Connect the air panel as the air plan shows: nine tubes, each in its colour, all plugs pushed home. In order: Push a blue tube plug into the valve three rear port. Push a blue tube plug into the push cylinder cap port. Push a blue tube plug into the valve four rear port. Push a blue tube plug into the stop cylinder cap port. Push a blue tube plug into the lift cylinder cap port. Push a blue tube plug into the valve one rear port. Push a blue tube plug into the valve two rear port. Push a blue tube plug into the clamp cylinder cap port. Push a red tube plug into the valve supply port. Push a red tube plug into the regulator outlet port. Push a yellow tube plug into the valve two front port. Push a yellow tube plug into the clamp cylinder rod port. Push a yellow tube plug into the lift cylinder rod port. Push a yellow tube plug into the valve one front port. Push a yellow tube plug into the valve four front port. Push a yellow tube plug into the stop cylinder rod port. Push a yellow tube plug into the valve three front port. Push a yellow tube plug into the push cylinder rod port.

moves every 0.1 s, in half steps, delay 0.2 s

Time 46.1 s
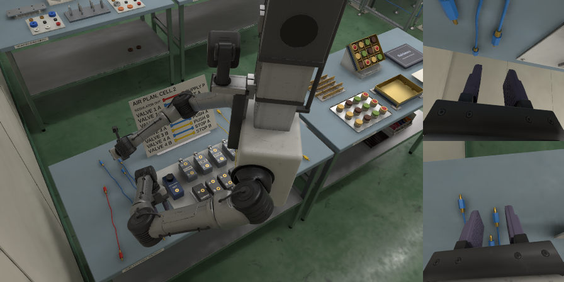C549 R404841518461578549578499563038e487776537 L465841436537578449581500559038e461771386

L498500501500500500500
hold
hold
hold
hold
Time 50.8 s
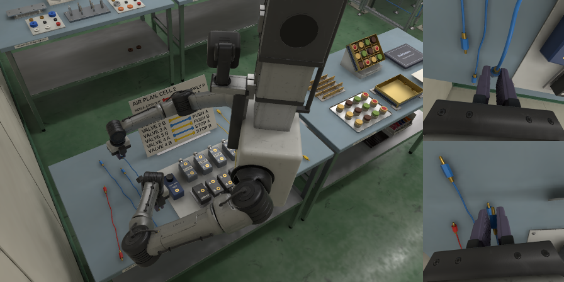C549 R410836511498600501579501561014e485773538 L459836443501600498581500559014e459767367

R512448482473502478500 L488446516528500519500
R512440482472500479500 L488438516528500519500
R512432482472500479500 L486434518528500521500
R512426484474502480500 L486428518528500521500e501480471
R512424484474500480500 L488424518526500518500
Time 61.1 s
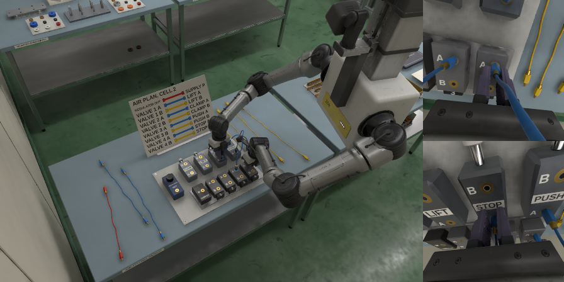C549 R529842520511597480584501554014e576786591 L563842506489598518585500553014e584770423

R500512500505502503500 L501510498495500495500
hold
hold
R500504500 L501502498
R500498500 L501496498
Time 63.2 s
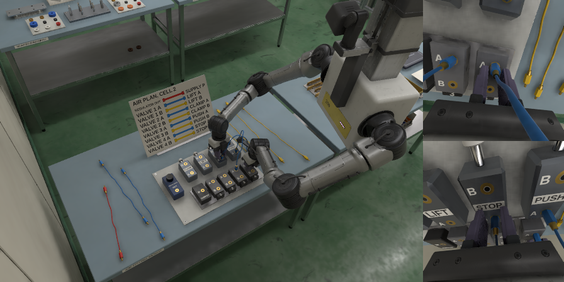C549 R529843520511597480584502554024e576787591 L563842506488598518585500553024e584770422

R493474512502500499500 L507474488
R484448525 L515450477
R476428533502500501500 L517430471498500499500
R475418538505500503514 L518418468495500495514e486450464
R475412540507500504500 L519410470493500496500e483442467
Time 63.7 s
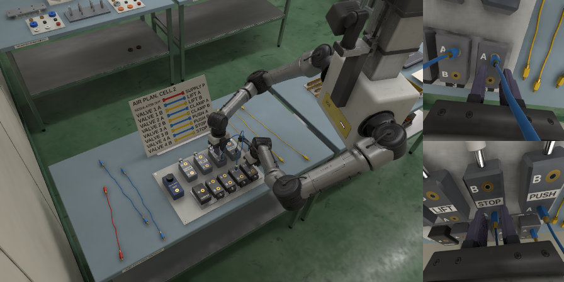C549 R527837522511597480584501554024e575784593 L565837503488598518585500553024e584767418

R473410540509500504500 L517410471492500494500e483442474
R472412536511500503500 L514414467490498492500
R471418524512496505500 L506418459490498492500
R468442490510490506500 L488440439490494492500
R466466451508484506500 L470466417490490494500
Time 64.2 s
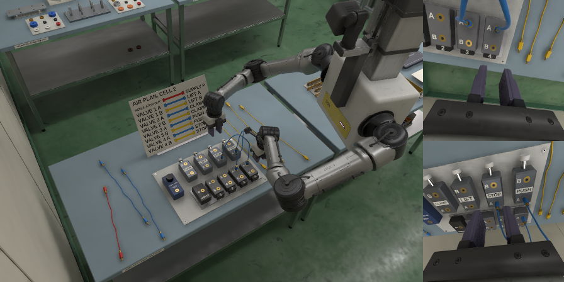C549 R520813533507599488584501554036e569773601 L570813495492599512584500554024e580752409

R468484428507480504500 L458482406492488494500
R470490425507478504500 L456490406494488493500
R471494429505478505500 L456494414495490495500
R474496434505482505500 L460496422495490497500
R478498442503484505500 L465500433495490497500e518482468
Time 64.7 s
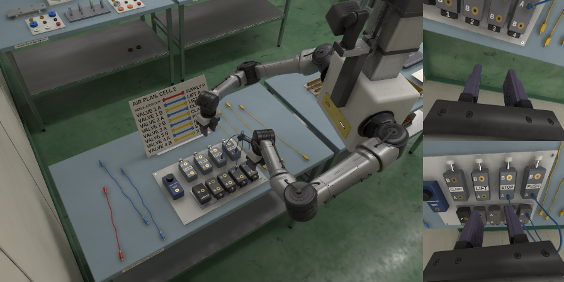C549 R511803521503600496575500566038e559769587 L562803473498600504579500561038e585743394

R483498453503488503500 L473500447495494497500
R491500475502494501500 L485500473498496499500
hold
L501500502
L500500500
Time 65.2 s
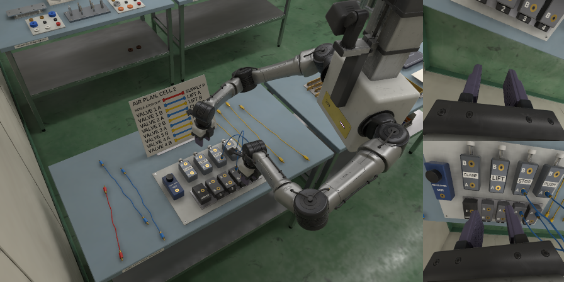C549 R506803507500600500566500575038e553766573 L554802457500600500575500566038e589739386

B501500500
B505502499
B513504496
B523507494
B531511492
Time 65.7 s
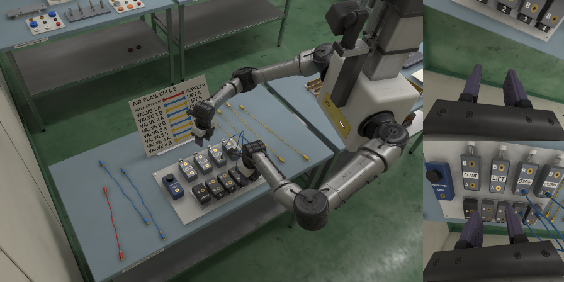C549 R506803507500600500566500575038e553766573 L553803457500600500575500567038e589739385

B539513490
B546515488
B552518486
B557521485
B560523484
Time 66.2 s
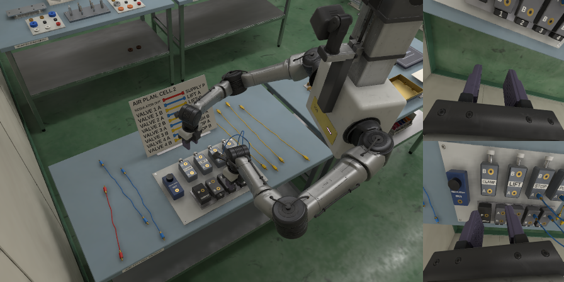C549 R490803502500600500568500573038e539766566 L535803450500600500577500564038e568739378

B562524483
B562525483
B561526483
B560526483
B556525484
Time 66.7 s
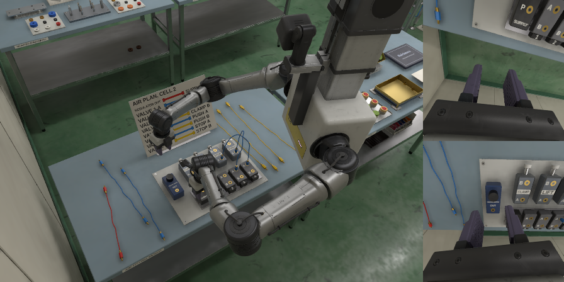C549 R460803493500600500573500569038e514766554 L503802438500600500581500559038e531739364

B551524486
B546522488
B539519489
B531516491
B524512493
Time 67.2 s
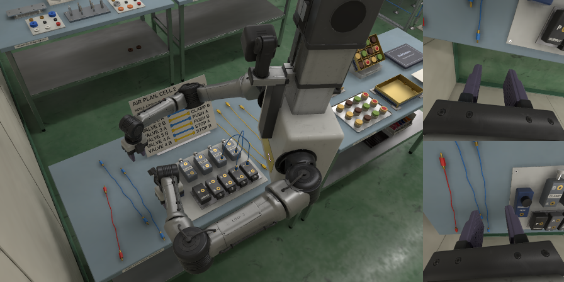C549 R434803483500600500577500564038e490766542 L473802427500600500584500554038e497739351

B516508495
hold
hold
hold
hold
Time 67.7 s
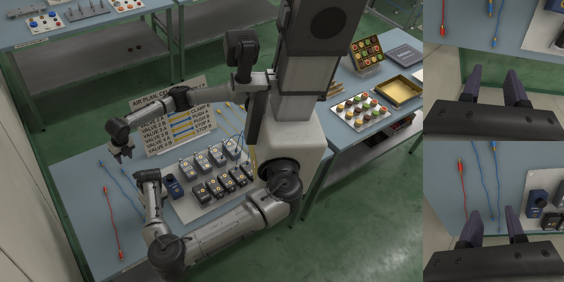C549 R423802480500600500578500562038e482766537 L461802422500600500585500552038e484739346

hold
hold
hold
R491516519510500508500 L503516497488500493500
R479532537521500517500 L508532492478500487500
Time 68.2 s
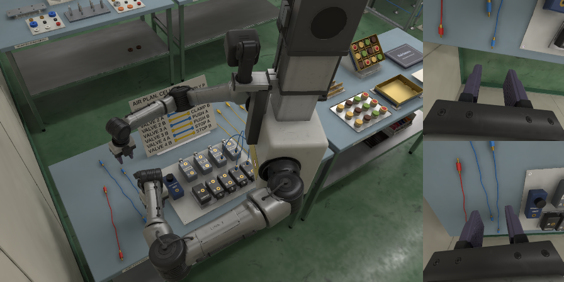C549 R424803480500600500578500563038e482766537 L462802423500600500585500552038e484739346

R475540546526500520500 L511542493473500484500
R476544544526500520500 L510544491473500482500
R476546542524500520500 L508546490473500482500
R476550544524500520500 L510550491473500482500
R478556541527500522500 L510556491471500485500
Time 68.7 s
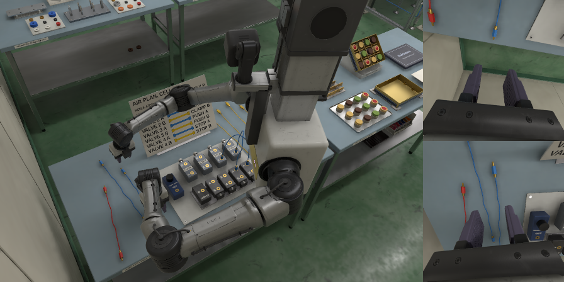C549 R419811489487598517578500562038e483767539 L464811421512598481585500552038e481742355

R479562539527500522500 L508562492471500485500
R482568532524498520500 L509570494473500484500
R484572527524500519500 L507574494476500486500e502542562
R489568520519500516500 L505568495480500489500
R493560512513500511500 L503560495485500491500
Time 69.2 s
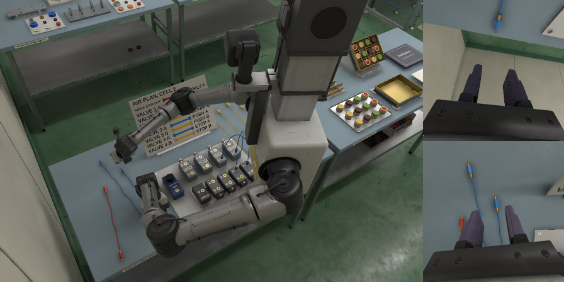C549 R413827500468586539578500563038e485771537 L466827418527586457585500553038e479752370

R496550507510500508500 L501550498490502494500
R499538502506500507500 L502538499493502496500
R499522498 L500520500
hold
hold
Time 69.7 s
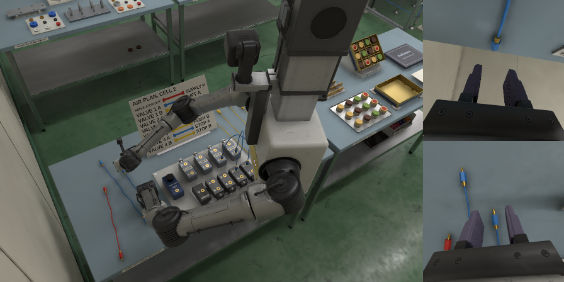C549 R411843503460577550578500563038e486777530 L467843417534577445585500552038e482762382

hold
R498514501500500500492 L498516499500500500492
R498530499 L495530497
R499538498502500499500 L497536497
R498536499 L498536499501500502500
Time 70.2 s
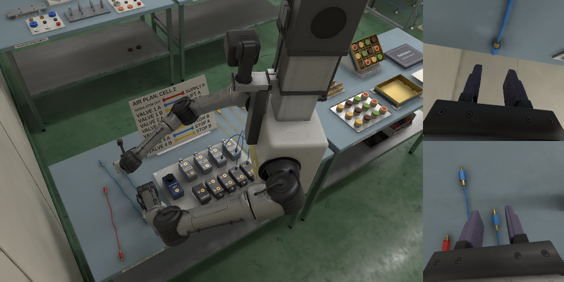C549 R410845503460577550578500563038e487778529 L466845417534577445585500552038e482763383

R498528499 L498528501
R500520500 L498520501
hold
L500504500
R500500500500500500470 L500500500500500500470
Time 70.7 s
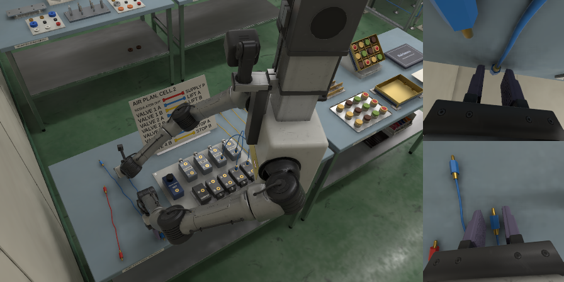C549 R410853503460576551578500563030e487780523 L466853417533577445585500552030e485768387

R500500500
hold
hold
hold
hold
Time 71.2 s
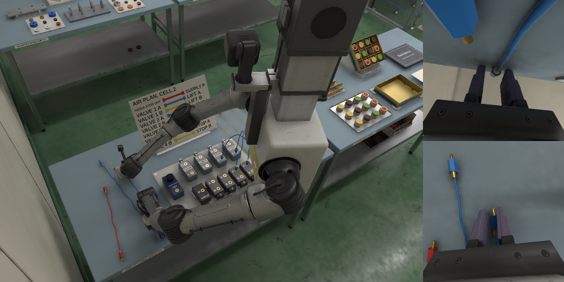C549 R410853503460576551578500563014e487781523 L466853417533577445585500552024e485769387

hold
hold
R503486495487502491500 L497486505513500509500
R506472492474504482500 L494472510527498516500e484464440
R505466488470502479500 L490466509532498518500
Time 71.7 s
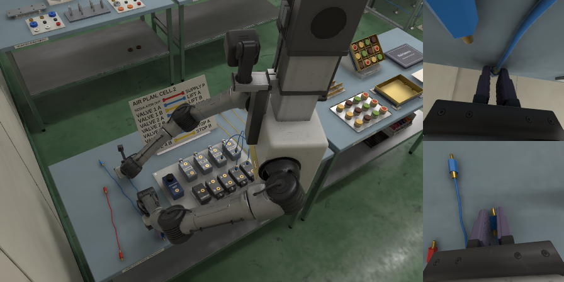C549 R410853503461577550578499562014e487781523 L466853417533578446585500552014e485769387

R507468488470502479500 L491468513530500519500
R511470487472502479500 L493470514530500519500
R510470485472502479500 L491470515532498518500
R509468485470504479500 L490470515532498518500
R510470483470504479500 L488470516530500519500
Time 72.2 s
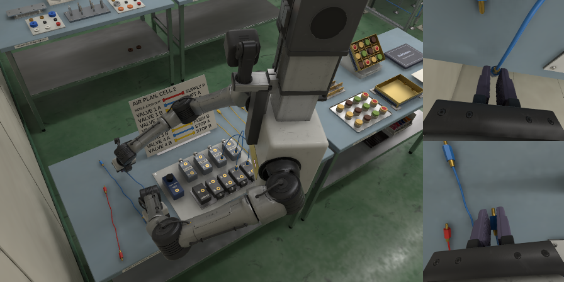C549 R413845500479594527580501561014e487777531 L464844421517594471585501553014e483760370

R510470485470502479500 L488468518530500519500
R510468483470502479500 L490468517532500518500
R510464483472502479500 L490466517532500518500
R512460482472502479500 L490460517530500519500e513484455
R512454482472502479500 L488454518530498519500
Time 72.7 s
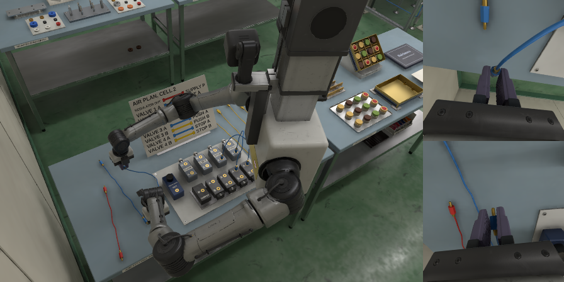C549 R415836495499600499581502558014e486774535 L461836425499600500584501554014e485756356

R512448482472502479500 L488448518532498518500
R512438482470502479500 L488436518532500518500
R516428483470504479500 L491426519530500519500
R532424498474506480500e510490537 L503422526527502516500
R553428513479506485500 L521428534522506513500
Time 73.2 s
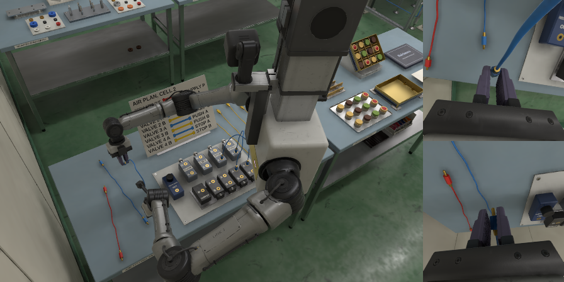C549 R419821490518594471583501556014e485772536 L457820430481594529584500554014e490753344

R574446530485508490500 L537446540517508510500
R587466541489510490500 L550464540512508507500e499502504
R591480546492510494500 L556478541507508504500
R590486549495510495500 L556486541505510503500
R592492550495510497500 L556490541502510501500
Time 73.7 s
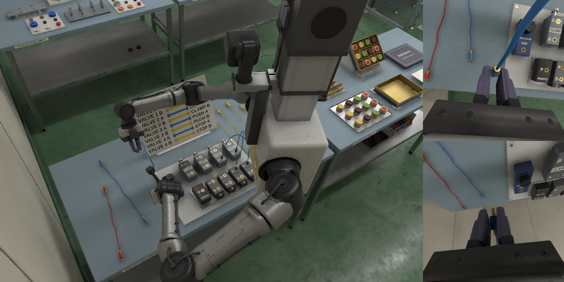C549 R437805496525586455587500549014e495772553 L466805440474585545587500549014e492751339

R592494550498508499500 L558492538502510499500
R585498548499508498500 L555496535502510499500
R575500542499508498500 L550498532500510500500
R566500536499508498500 L540500527500508500500
R551500530499506498500 L533500522e493508520
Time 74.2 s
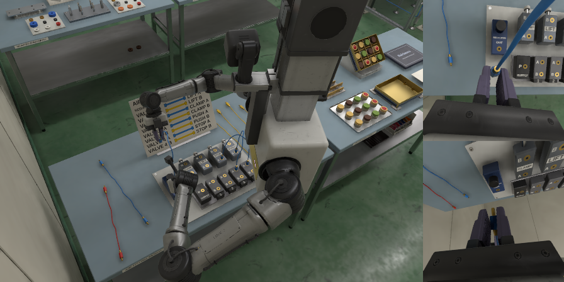C549 R460803510522584451591500541014e517771574 L481803450477584550591500541014e490756345

R527500516 L518500512500502500500
R507500504
hold
hold
hold
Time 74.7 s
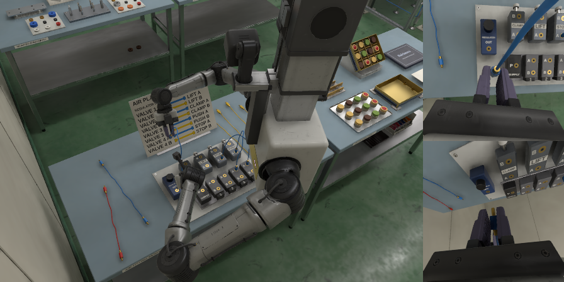C549 R469803515521584450592500538014e528765583 L487803454479584550592500538014e489758350

hold
B497498502
B488493507
B475487514
B463481521
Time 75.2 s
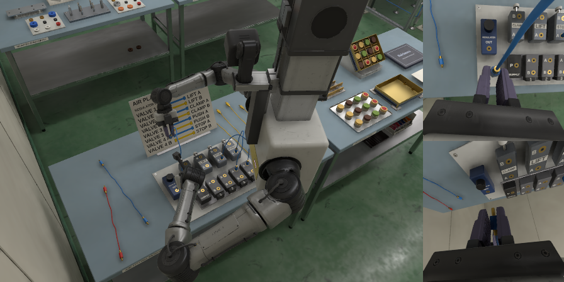C549 R469803515521584450592500539014e528765583 L488802454479584550592500539014e489758350

B455477526
B449475529
B446476530
B448478529
B454481527
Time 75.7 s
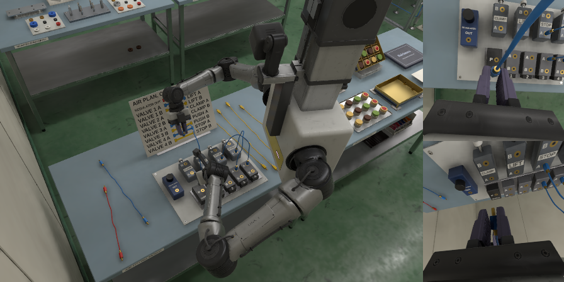C549 R486803519526584452588499547014e536765591 L510803460474584548588500547014e517758356

L496498501 B462485522
B473490515
B486496507
hold
hold
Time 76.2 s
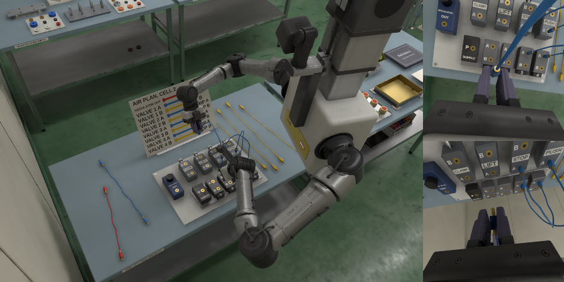C549 R502803522530584455584499554014e546765599 L530803466471584546584500554014e549758363

hold
hold
hold
hold
hold
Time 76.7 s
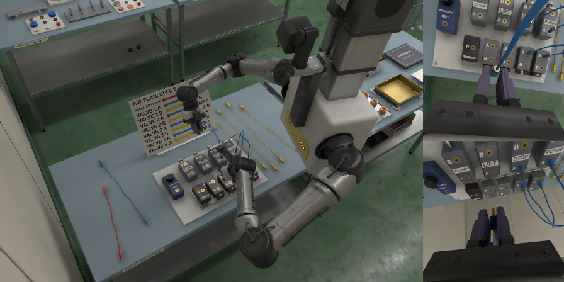C549 R501803522530584455584499554014e546765599 L530803465471584546584500554014e549758363

R502504499500500500508 L499504502500500500508
R508524490498500499500 L494524510502500501500
R514546482495500497500 L489546522505500503500
R520566474495500497500 L485566531505500503500
R522574467493502498500 L481574536507500504500
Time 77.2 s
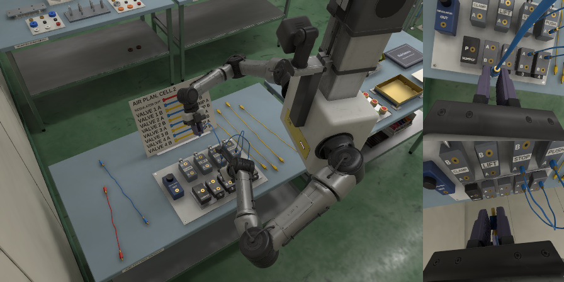C549 R502807520530583454584499554014e547767599 L528806467470583547584500554014e550759364

R524578465493502496500 L479576539508500506500
R526576464493500496500 L479576537507500504500e508544539
R522566467493500498500 L480566534505500505500
R519554470495500497500 L481554530505500505500
R517542477498500499500 L486544524505500503500
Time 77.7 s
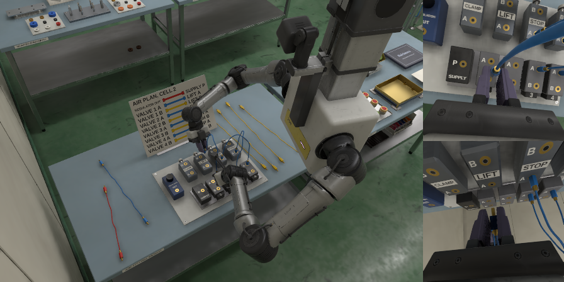C549 R509827511533579448584500554014e551778592 L523826477467579552584500554014e552773373

R514534482498500499500 L489532520
R506518490 L492518510502500501500
hold
hold
hold
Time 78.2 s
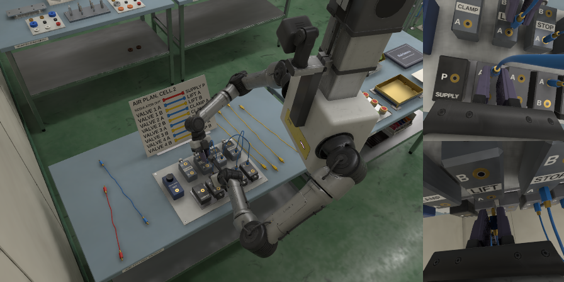C549 R512836506534577446584500554014e553784588 L520836482466576555585500553014e554779380

R500500500
hold
hold
L498498501
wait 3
R500510500 L500510500
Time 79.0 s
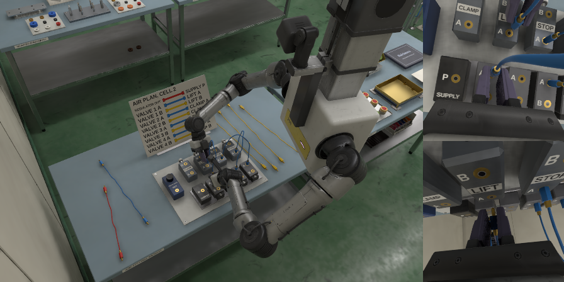C549 R512836506534577446584500554014e553784588 L520835482465576555585500553014e554779380

R501520502498502501500 L499520498498500499500
R502520501 L501522498
R500516500 L502518499500500500500
R499514498 L500514500
R499512498 L500510500
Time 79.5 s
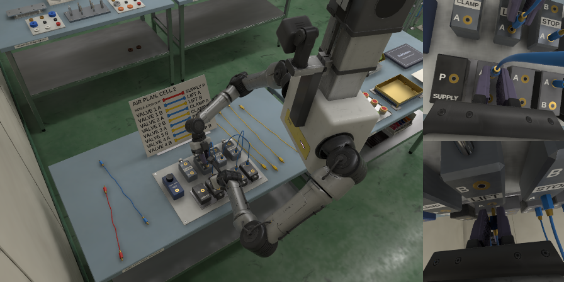C549 R512839506534576445585500553014e554785587 L520839482466577554585500553014e554780381

R499508502502500501500 L501506498498500499500
R497502505505500503500 L503504495495500497500
R496500507512500507500 L504502493488500493500
R498500507520500511500 L504502493480500489500
R497500505523500515500 L503500495477500485500e461468523
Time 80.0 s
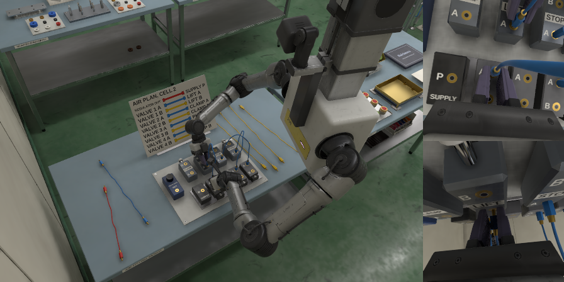C549 R512841507533578447585500553015e554786586 L520841481467579552585500553015e555781381

R495498505524500514500 L503498495475500484500
R497498505525500516500 L503498495473500484500
R497498503525500516500 L503498495473500484500
R499498502525500516500 L501498498475500484500
R499496502524500514500 L501498498477500483500
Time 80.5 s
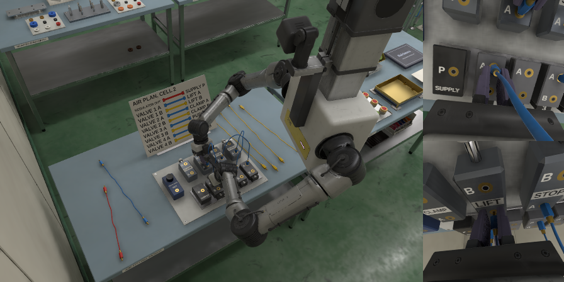C549 R511841508519593468585500553015e551784587 L521840480480593531585500553015e544772389

R499498502515502509500 L501498498485500490500
R500500500
hold
hold
R500502500498500501490 L500500500498500501490
R500502500494500502500 L500502500498500499500
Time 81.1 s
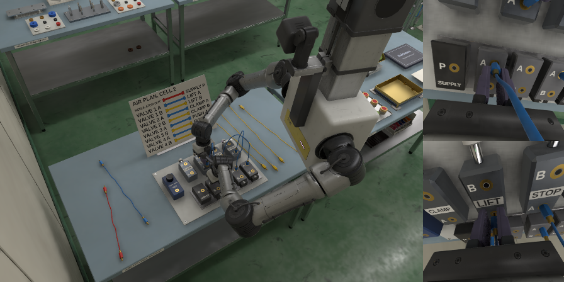C549 R511840509513597479585500552014e550784586 L521840480487597520585500553014e541770394

hold
R500502500 L500504500
R500504500 L500506500
R500506500 L500508500498500501500
R500508500505500503500 L500508500495500497500
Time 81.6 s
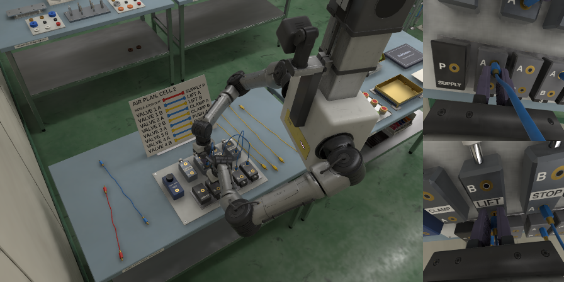C549 R511840509512596476585502552014e550784586 L521840480488597519585500553014e541769394

R499510498507500504500 L500508500493500496500
R500512500498500499500 L500512500502500501500
R498514501490500494500 L501516498510500508500
R500514500500500500500 L501516498502500501500
R502514499510500508500 L501518498490500492500
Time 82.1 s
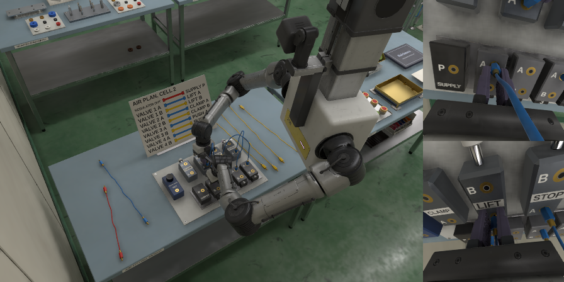C549 R511842509513596475585502553014e550784586 L521841480487597520585500553014e541770395

R502516499503502503500 L501518498495500497500
R500516500493502496500 L501520498505500505500
R500512500498500499500 L501520498502498501500e504506499
R500510500505500503500 L503518497495498497500
L501516498493500496500
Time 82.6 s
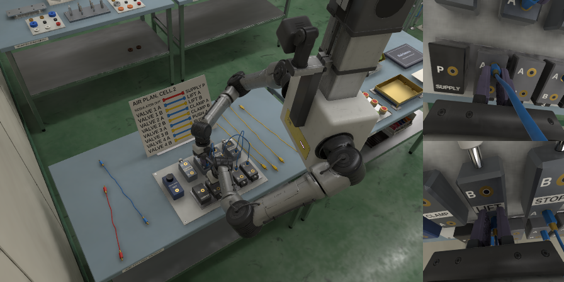C549 R511843509514595474585502553014e551784586 L521842480486597522585500553014e542771394

hold
hold
R501502502 L501508498
R501496502 L501502498
R500496500502500501500
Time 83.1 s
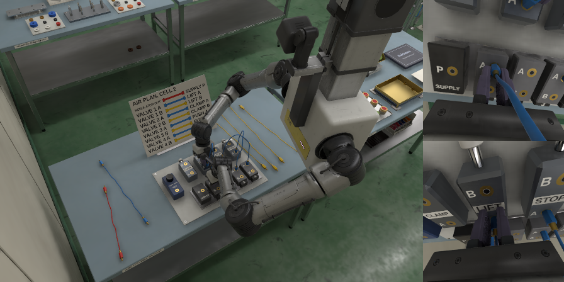C549 R511843509513596475585502553014e551784586 L521842480488597520585500553014e541770395

R500496500 L501502498
hold
hold
L501502498503500503500
L501504498507500504500
hold
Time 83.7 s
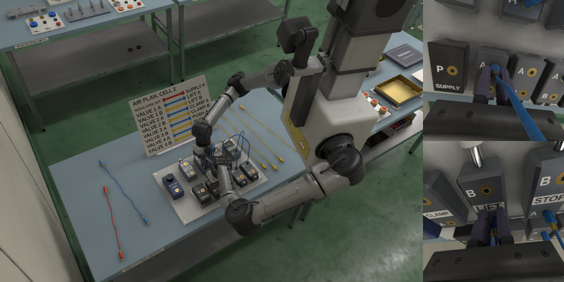C549 R511843509512596476585502553014e550784586 L521842480488597519585500553014e541770395

hold
L500506500
L500508500
L500508500493500496500
L500510500490500494500
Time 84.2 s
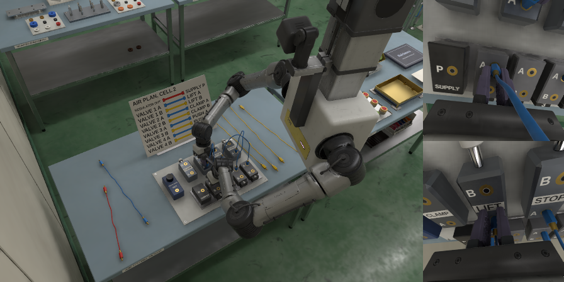C549 R511843509512596477585502553014e551784586 L521842480486596523585500553014e542771393

L499514498503500503500
L501518498515500510500
L501518498500500500500
L500512500485500490500
L500512500493500496500
